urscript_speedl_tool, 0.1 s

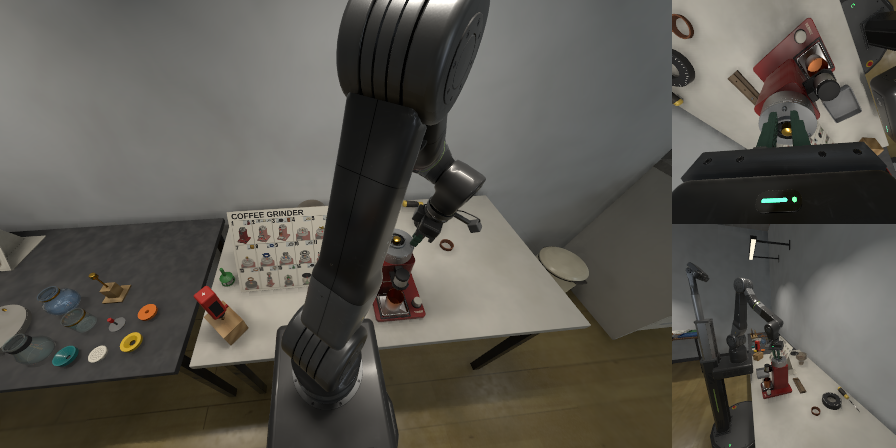R 231 536 450, -17 98 13, -46 4 -89, 18. Base. Camera 817, 0 72 69, 100 0 0

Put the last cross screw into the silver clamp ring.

speedl(in_tool([-0.014, -0.029, -0.024, -0.02, 0.12, 0.13]), a=5)
rq_move(214)
set_base([0.000, 0.000, 0.00])
